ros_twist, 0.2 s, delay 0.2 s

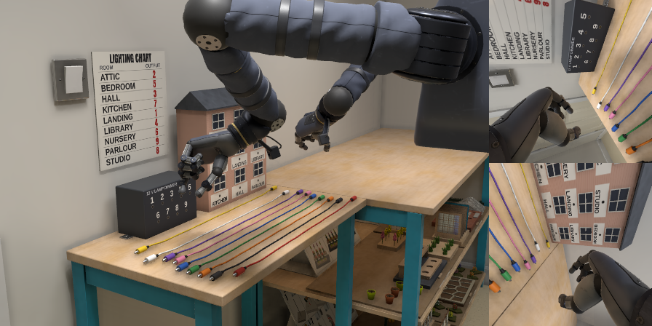R 515 -259 926, 10 -71 -69, 99 14 0, 30, tips 15 16 124, 15 78 125, 6 44 74, -9 40 66, -21 39 60. L 510 279 923, -2 72 -69, -100 -3 0, 17, tips 15 -25 125, 15 -69 125, 6 -44 74, -10 -40 66, -21 -39 60. Base. Camera -181 1057 1199, 57 -79 -21, -81 -58 -1

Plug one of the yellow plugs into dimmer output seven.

right_twist: {linear: {x: 0.106, y: -0.009, z: -0.095}, angular: {x: 0.01, y: -0.02, z: 0.26}}
right_gripper: {position: 0.031}
right_thumb: {thumb_x: 0.000, thumb_y: 0.000, thumb_z: 0.000}
right_index: {index_x: 0.000, index_y: 0.000, index_z: 0.000}
right_middle: {middle_x: 0.000, middle_y: 0.000, middle_z: 0.000}
right_ring: {ring_x: 0.000, ring_y: 0.000, ring_z: 0.000}
right_little: {little_x: 0.000, little_y: 0.000, little_z: 0.000}
left_twist: {linear: {x: 0.095, y: 0.038, z: -0.089}, angular: {x: 0.00, y: 0.00, z: 0.00}}
left_gripper: {position: 0.016}
left_thumb: {thumb_x: 0.000, thumb_y: 0.000, thumb_z: 0.000}
left_index: {index_x: 0.000, index_y: 0.000, index_z: 0.000}
left_middle: {middle_x: 0.000, middle_y: 0.000, middle_z: 0.000}
left_ring: {ring_x: 0.000, ring_y: 0.000, ring_z: 0.000}
left_little: {little_x: 0.000, little_y: 0.000, little_z: 0.000}
cmd_vel: {linear: {x: 0.000, y: 0.000}, angular: {z: 0.00}}
